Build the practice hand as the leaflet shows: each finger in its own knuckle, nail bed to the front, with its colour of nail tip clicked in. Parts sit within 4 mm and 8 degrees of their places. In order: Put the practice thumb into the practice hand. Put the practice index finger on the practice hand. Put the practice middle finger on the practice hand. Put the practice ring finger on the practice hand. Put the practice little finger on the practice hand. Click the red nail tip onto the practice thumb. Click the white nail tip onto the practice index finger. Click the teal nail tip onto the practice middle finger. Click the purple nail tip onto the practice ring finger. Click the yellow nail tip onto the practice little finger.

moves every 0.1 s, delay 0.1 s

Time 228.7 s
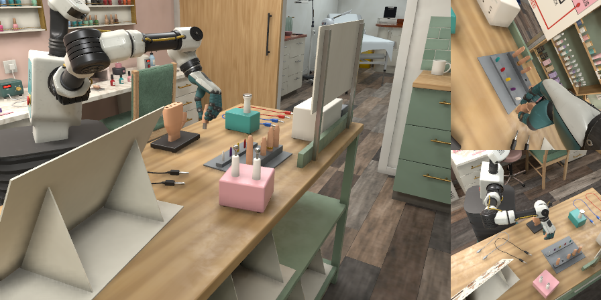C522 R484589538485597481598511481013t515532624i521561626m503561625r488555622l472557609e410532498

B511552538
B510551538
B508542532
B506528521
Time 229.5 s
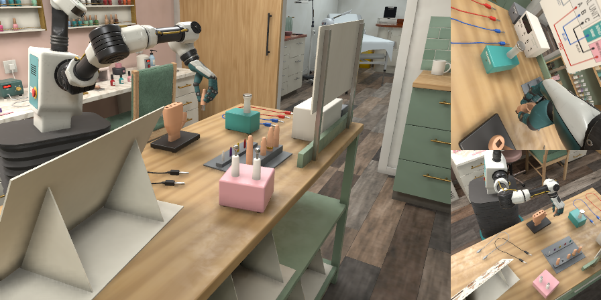C522 R480588587489597478599510495013t515532624i521561626m503561625r488555622l472557609e413534534

hold
hold
hold
hold
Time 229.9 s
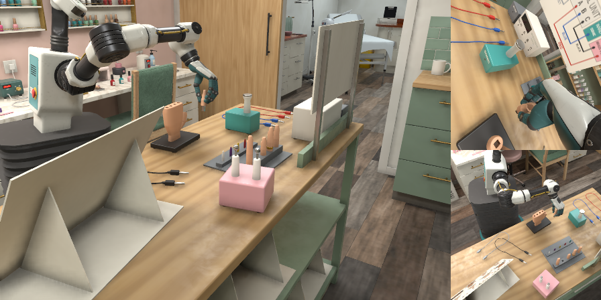C522 R480588587489597478599511495013t515532624i521561626m503561625r488555622l472557609e413532535

R498498500
R492494504499500500500
R485491507497500501500
R477489510496500501500
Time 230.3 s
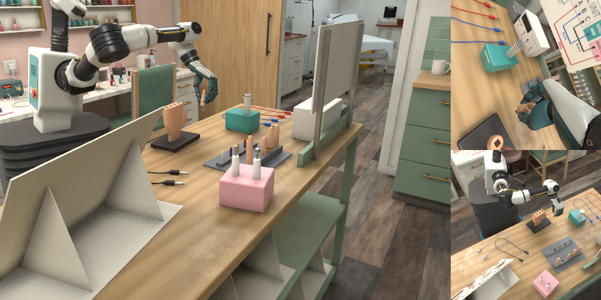C522 R479588587488597478599511495013t515532624i521561626m503561625r488555622l472557609e412531535

R471490512496500502500
R470493510496501502500
R472497508496501502500t501517494i500489496m501495498
R478503505497500501500t501519493i499487495m501494498
